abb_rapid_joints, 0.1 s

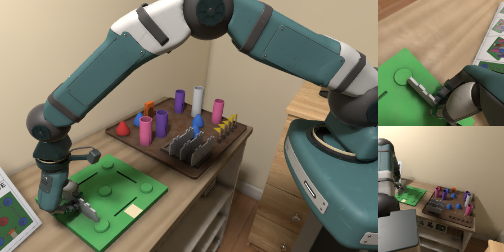R joints -3 61 74 40 -57, 640 9 54, -23 -52 -82, 45 70 -56, 3, tips 15 37 125, 21 55 126, 4 55 125. Torso joints 741. Base. Camera 402 453 557, -4 -86 -51, -100 -1 9
MoveAbsJ [-2.9,60.9,74.4,39.8,-57.4], vmax, fine, tool0;
g_MoveTo 3.5;
Set_thumb [14.8,36.6,125.3];
Set_index [21.4,55.0,125.8];
Set_middle [3.7,55.1,125.4];
Set_torso [741.1];
Set_base [0.0,0.0,0.0];

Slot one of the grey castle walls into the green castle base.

MoveAbsJ [-2.6,61.2,74.4,39.9,-57.7], vmax, fine, tool0;
g_MoveTo 0.0;
Set_thumb [15.1,43.0,123.7];
Set_index [21.1,51.4,124.6];
Set_middle [3.7,53.7,125.6];
Set_base [-0.1,0.0,0.0];
